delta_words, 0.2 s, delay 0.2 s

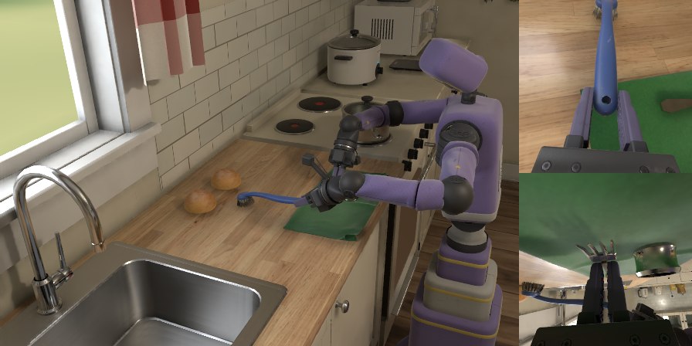R 193 729 1395, -30 78 -55, 87 0 -49, 4. L 79 674 1194, -62 54 57, 67 -1 74, 23. Camera 759, -2 44 90, 100 5 0

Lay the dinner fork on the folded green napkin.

R right 1 down 11 near 3 ccw 1 close 4 L right 0 close 9
